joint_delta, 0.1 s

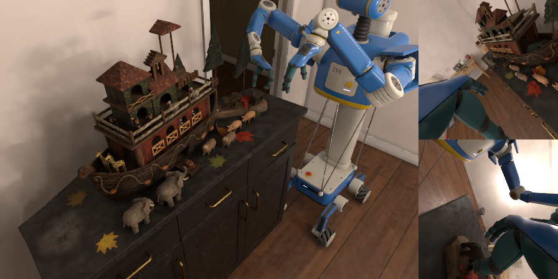R joints 75 114 -75 130 -30 38 83, 447 -245 100, 52 18 -84, -9 98 15, 54, tips 15 12 124, 21 81 125, 4 81 125. L joints 92 31 -32 85 53 -115 53, 597 23 274, 0 0 -100, -100 0 0, 96, tips 15 12 123, 21 -106 124, 4 -106 125. Torso joints 554. Base. Camera 1473 539 816, -51 -58 -63, -73 68 -4

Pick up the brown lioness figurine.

R481467491489479471495501t500500500i500500500m500500500 L500500501501501499500500 B500500500
